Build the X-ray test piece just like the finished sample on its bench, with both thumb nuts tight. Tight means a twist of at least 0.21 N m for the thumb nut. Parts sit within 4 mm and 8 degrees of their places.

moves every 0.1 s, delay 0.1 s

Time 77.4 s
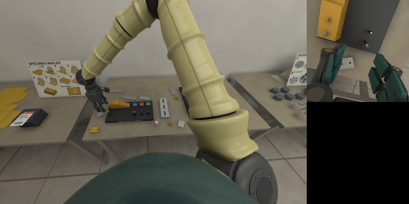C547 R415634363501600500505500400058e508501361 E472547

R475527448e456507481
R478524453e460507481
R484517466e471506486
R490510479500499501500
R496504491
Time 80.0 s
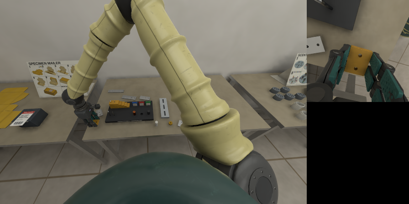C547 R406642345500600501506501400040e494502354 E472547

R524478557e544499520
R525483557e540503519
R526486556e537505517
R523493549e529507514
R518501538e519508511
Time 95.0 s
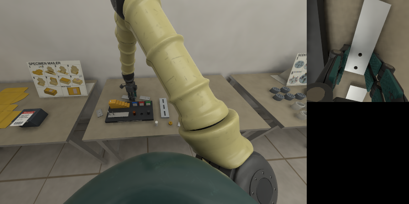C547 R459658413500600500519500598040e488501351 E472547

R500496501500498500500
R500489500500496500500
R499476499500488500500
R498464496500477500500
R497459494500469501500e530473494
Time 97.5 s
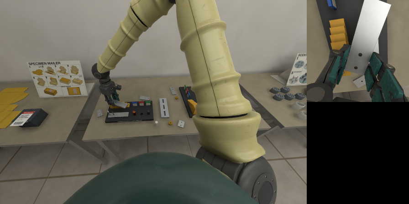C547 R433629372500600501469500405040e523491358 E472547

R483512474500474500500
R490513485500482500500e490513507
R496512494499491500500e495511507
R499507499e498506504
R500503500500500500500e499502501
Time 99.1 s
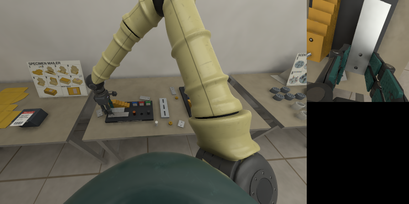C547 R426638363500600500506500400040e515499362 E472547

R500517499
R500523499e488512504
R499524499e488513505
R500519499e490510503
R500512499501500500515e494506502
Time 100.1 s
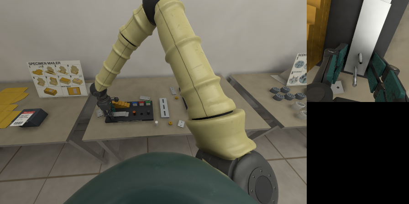C547 R426651363500600500505500400051e509506364 E472547

R501478500500501500507
R506465503500504500500
R513459507500508500500e529477494
R524469515500511500500e534482497
R535486523500513500500e535489501
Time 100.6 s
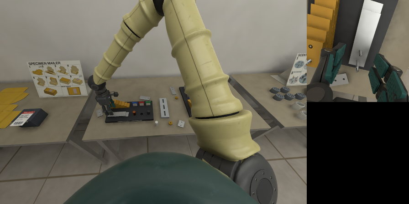C547 R430635365499600501497501400058e521496361 E472547

R543498531499515499500
R549503535499516499500
R552505535500517500500e539497504
R553505534501519500500e539498502
R553505535500520499500e537498501
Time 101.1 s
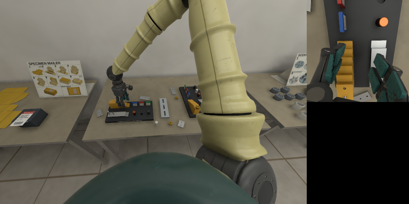C547 R453635380499600500472500404058e538494362 E472547

R552505536500520499500e535499500
R552505535500520499500e533499500
R553506533500521499500e532500499
R554505533501522499500e532501498
R554504535501521499500
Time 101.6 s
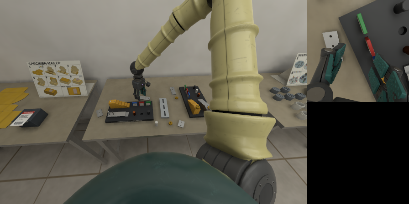C547 R481638398500600499438499422058e558494363 E472547

R554504535501521500500
R554505534500521500500e529505499
R553506534500520499500e528508500
R552506535500519499500e525509501
R551506535501519499500e524510500
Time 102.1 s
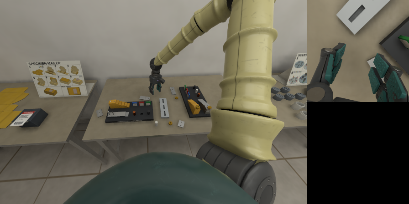C547 R511641416499600500413499451058e575497362 E472547

R551504535501518499500e524511501
R552505536501516499500e523513502
R551505536500514499500e521514502
R547507532500512499500e519515503
R541507527501510499500e516514503
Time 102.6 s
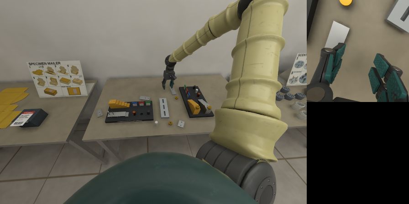C547 R539644435500600500402499481058e589505363 E472547

R526509517501507500500e509511503
R512510507501504500500e501508504
R503507502e498503503
hold
hold
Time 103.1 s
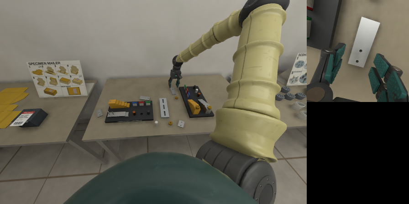C547 R552649443499600500400499493058e594510364 E472547

hold
R498510500
R496519501500501500500
R497521502
R498516501500500500470
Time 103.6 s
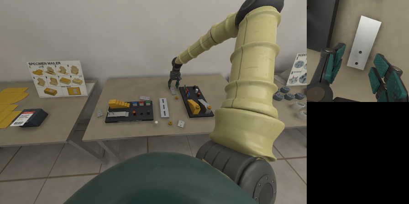C547 R551653443500600500400500493058e592512366 E472547

R499509499
hold
hold
R500498500
R499490499500498500500
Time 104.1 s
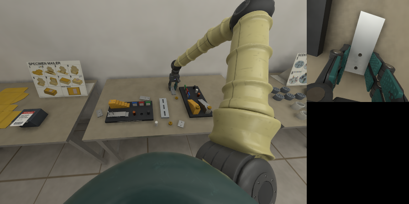C547 R551658444500600500400500493040e591515368 E472547

R495481497500496500500e505491493
R482471487500491499500e502483489
R468466477500486499500
R458471472500485500500
R453480470499485500500
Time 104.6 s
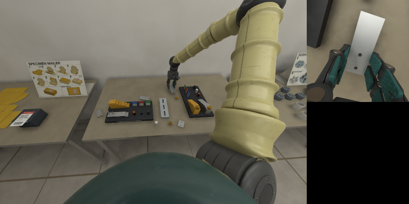C547 R544647439500600501402500480040e591508364 E472547

R456489470499486500500e483486497
R458492471499486500500e485489498
R455494468500484500500e481491499
R448495466500482501500
R445494465500480500500
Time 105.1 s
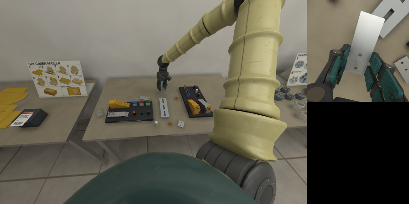C547 R517640421501600501413501451040e577498362 E472547

R446492465499479500500e473493501
R448493465499479500500e476496502
R449494465499479501500e474497503
R447494465499479501500e471497502
R446493464500479500500e469498501
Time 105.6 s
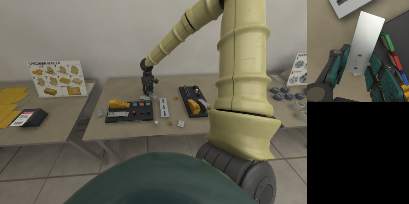C547 R491637405501600501435501424040e565495362 E472547

R446494463500479500500
R447494465499479501500
R448494465499480501500e466501501
R447494464500481501500e464502500
R446495464500483500500e461503499
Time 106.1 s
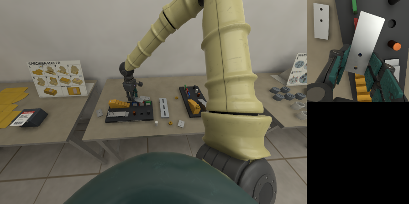C547 R459634385500600500472501404040e542494362 E472547

R447496464499484500500e460504498
R448496465499485501500e461504497
R452496467500487501500e463504495
R461500473500490501500e468506496
R471506480500493500500e474507498
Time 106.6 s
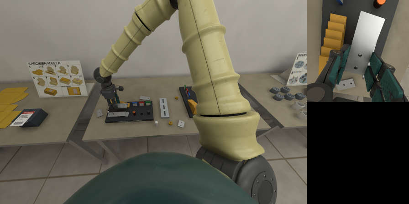C547 R432632367501600501500501400040e521496361 E472547

R485510490499496500500e483507501
R495510497e492506502
R500505500500500501500e499503502
hold
hold
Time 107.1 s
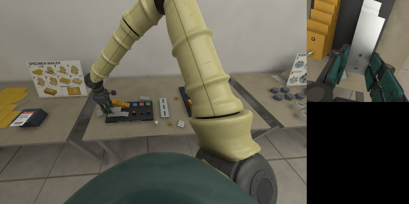C547 R426636363500600500505500400040e516498361 E472547

hold
R500501500
R501502500
R500505500
R500506501
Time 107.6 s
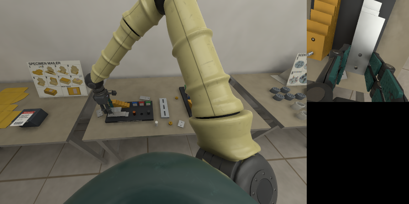C547 R427636363500600500505500400040e516498361 E472547

R500505501
hold
hold
hold
R500506500
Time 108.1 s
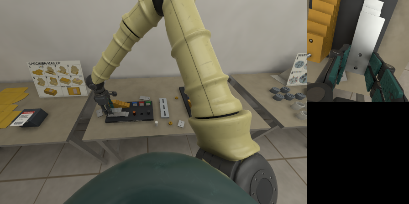C547 R427638363500600500505500400040e515499362 E472547

R500513500
R500519500
R500520500
R500516499
R500509500500500500514e497506503
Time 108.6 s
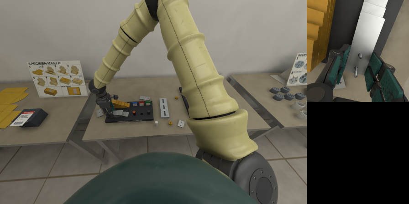C547 R427647363500600500505500400040e511502363 E472547

R500504500500500500511e500504503
Re500502501
hold
R500498499
R500492499
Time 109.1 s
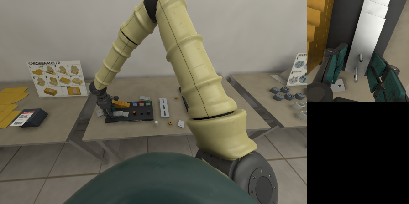C547 R427648363500600500505500400051e510504363 E472547

R500485500500501500500
R501477500500508500500
R503472501500516500500
R506469504500525500500e512476486
R510469507500533500500e512474483
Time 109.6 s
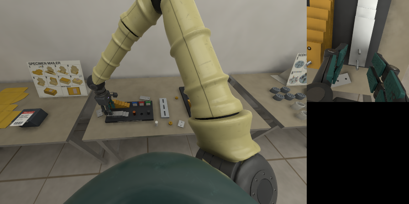C547 R428637364500600500488500401051e513497360 E472547

R514476511500537500500e509475482
R517485514500538500500e506479483
R519494516500537499500e502485486
R520500518500536499500
R522503520500536500500
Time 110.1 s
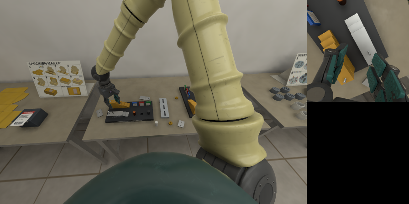C547 R437629371500600500423500436051e518484350 E472547

R524504521500536500500
R524505522500537500500
R525507522500538500500e496495493
R525507521500538500500e496496493
R525506520500538500500e495496493
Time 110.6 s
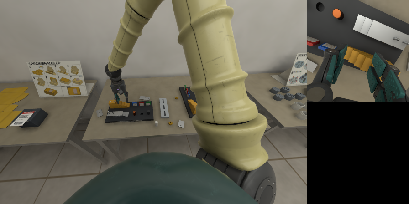C547 R449632382500600500400500493051e517481346 E472547

R525505520501538499500e493496493
R524505520501537499500e492498494
R525507521500537499500e492499496
R526507522500538500500
R527507523500538500500
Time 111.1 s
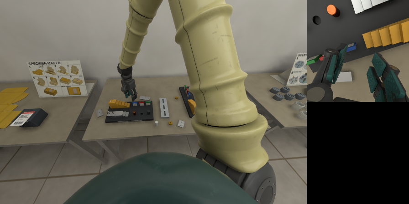C547 R463635393500600500420500560051e514480344 E472547

R528508523500538500500
R529507523501537500500
R529507524501536499500e495505503
R527506522500532499500
R524508520500528500500
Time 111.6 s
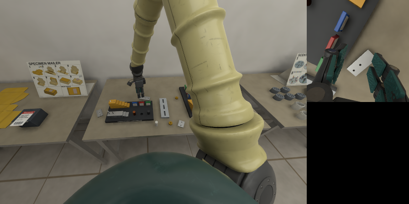C547 R478639405500600500478500597051e511482345 E472547

R520515516501526500500
R516520512501524499500
R509519507500517499500
R504514503500510500500
R501507501
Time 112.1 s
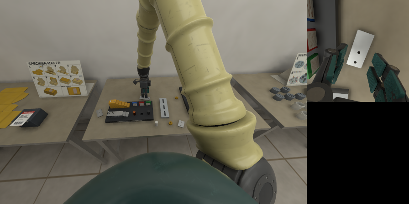C547 R487647412500600500518500598051e508488349 E472547

R500502499501501500500
R499500499
hold
R499501500
R497510501
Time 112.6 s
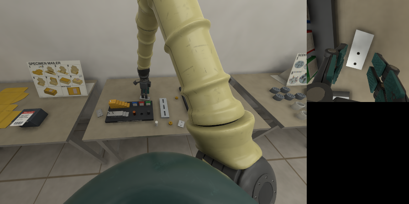C547 R487649412500600500521500598051e507489350 E472547

R493519501500501500500
R494521501
R498517500
R500509500
R500503499500500500477
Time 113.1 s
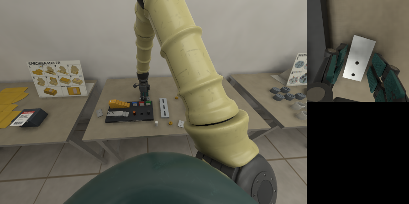C547 R485657412500600500521500598051e504495354 E472547

hold
hold
R500499500
R500498500
R500494500500497500500
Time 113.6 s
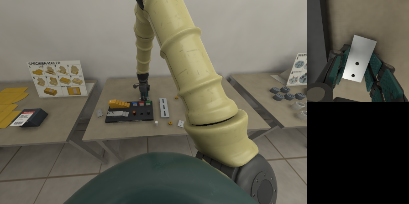C547 R485658413500600500521500598040e503496354 E472547

R500489499500493500500
R498481497500483500500e516486496
R495475495500472500500
R491474493500465500500
R487477489499461500500
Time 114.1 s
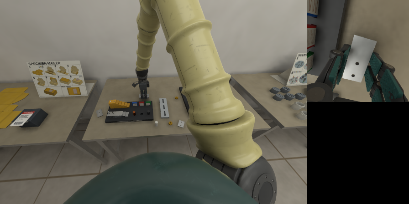C547 R483649411500600501490499599040e509491352 E472547

R485480487499460500500
R484483485500460500500e520490498
R484486483500461500500e519493499
R482488482500461500500e517495500
R479489481499460500500
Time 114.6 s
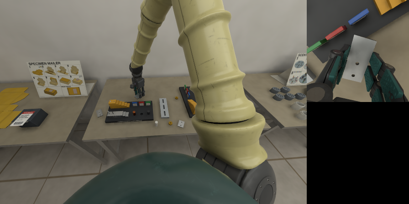C547 R474639403500600501420500560040e521483350 E472547

R478490480499460500500
R477491478500461500500
R475492477500461500500e510501504
R475494477500464500500
R476496478499467501500
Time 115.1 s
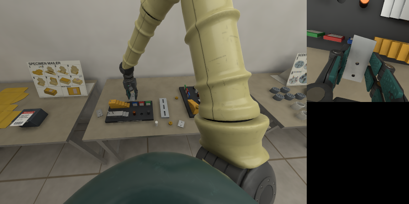C547 R463635392501600501400501498040e525483350 E472547

R479497480499469500500
R481497482500470500500
R480497480500467500500
R478497477499463500500e505510511
R475497476499461500500e504512513
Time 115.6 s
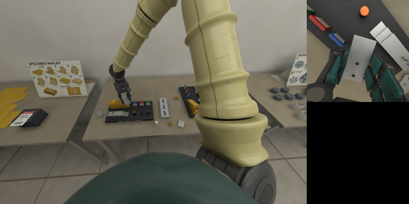C547 R451633382501600500420501441040e526485353 E472547

R473498476500461501500e500513511
R472497475500463501500e496512509
R474496476500467500500e494511508
R478496479500473500500
R481499482499479500500
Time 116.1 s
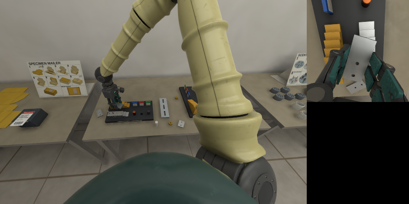C547 R437631369500600501474501403040e525491358 E472547

R485504484499481500500
R487508487500482501500
R492509493500488501500
R498509498500494500500
hold
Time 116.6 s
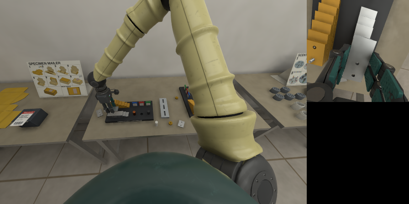C547 R431635363500600500504500400040e520496360 E472547

hold
hold
hold
R500502500
R500504500
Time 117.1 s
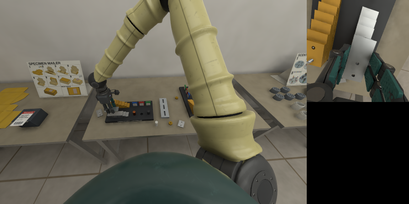C547 R431635363500600500505500400040e519496361 E472547

R500506499
R500507499
R500505499e499504503
R500502499
hold
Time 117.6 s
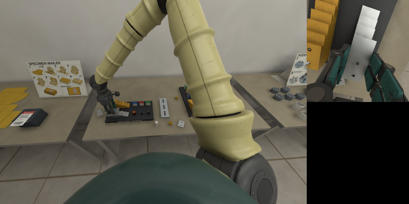C547 R431639363500600500505500400040e518498361 E472547

hold
R500509500
R500518500
R499520500
R499515500500500500515
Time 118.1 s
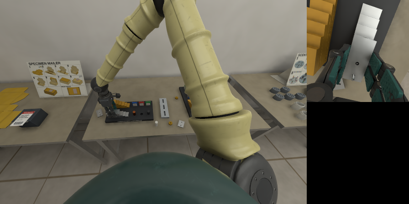C547 R431644363500600500505500400040e516500362 E472547

R500508499500500500511
hold
hold
R500498500500500500507
R499494500
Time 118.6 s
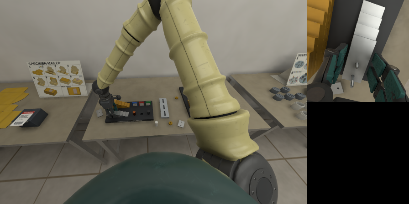C547 R431647363500600500505500400051e513502363 E472547

R499487500500497500500
R498479501500490500500e516497503
R496474502500481500500e520500506
R489475503500472500500e516506509
R483481503500466500500e510512511
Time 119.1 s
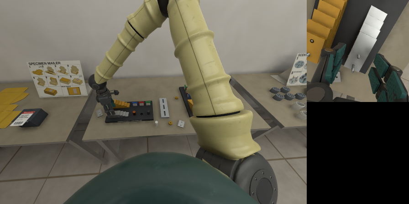C547 R429637364500600500525500403058e519500364 E472547

R479489503500465500500e502517512
R477495505500465500500e496520512
R475500505500465500500e490523512
R473503505500466500500e487524511
R472503504500466500500e486523509
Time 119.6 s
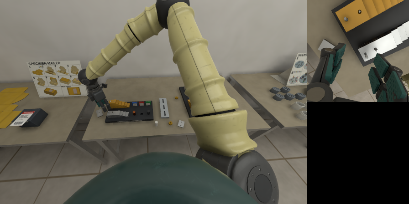C547 R417633366500600500579500439058e519509370 E472547

R473502504500466500500e486523508
R476504505500465500500e487523508
R479508505500465501500e489524508
R481513504500464501500e488525507
R482517502500464501500e488526507
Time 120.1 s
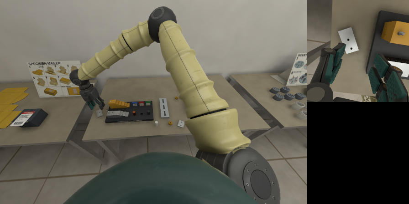C547 R404636369500600500600500499058e512522374 E472547

R486523502500467500500e488528507
R490527502501472500500
R495524501501481501500
R499515501500490501500
R501507500500495500500
